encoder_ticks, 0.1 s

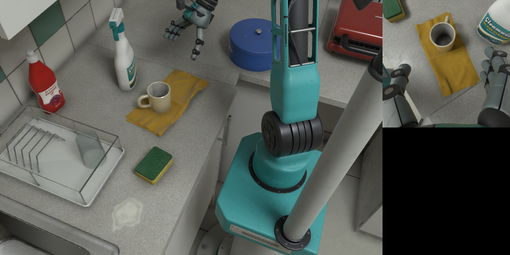R joints 54 22 108 -61 50 25, 384 -167 193, 31 53 -79, 86 -51 0, 98, tips 0 -58 122, 19 56 124, 0 55 123, -19 56 123. Camera 47 579 833, 24 -58 -78, -92 -39 0
2660,2299,3275,1358,2613,2331,98,0,-58,122,19,56,124,0,55,123,-19,56,123

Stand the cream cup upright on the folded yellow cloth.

done
